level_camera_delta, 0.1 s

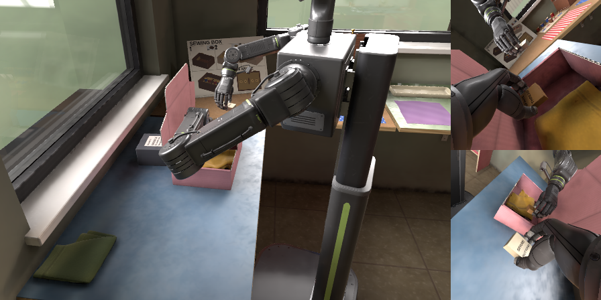R 2 626 1376, 2 100 6, -38 7 -92, 31, tips 13 16 104, 18 61 106, 3 60 105, -11 59 102, -23 57 92. L -70 673 1192, 3 97 24, -10 24 -97, 31, tips 13 -17 105, 18 -61 106, 3 -61 105, -10 -60 102, -23 -56 92. Base. Camera 753, -1 52 85, 100 1 0

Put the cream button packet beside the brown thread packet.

R500500500500500500485t500512498i500494499m500497500r500498499l500500500 L496528519500500501485t500488498i500507499m500502500r500502499l500500500 B500500500
